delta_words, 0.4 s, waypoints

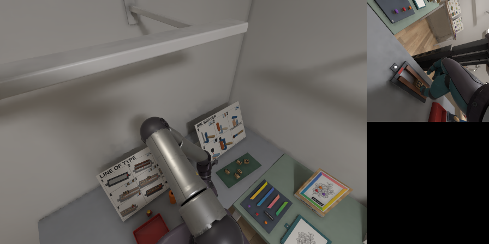R 114 874 329, -32 91 -26, 62 -1 -79, 25, tips 15 19 124, 15 75 125, 6 43 74, -9 40 66, -21 39 60. Base. Camera 962, 0 69 73, 100 0 0

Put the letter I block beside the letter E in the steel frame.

R right 119 up 15 away 100 tipaway 7 cw 3 tipright 9 close 1t500500500i500500500m500500500r500500499l500500500 B500500500
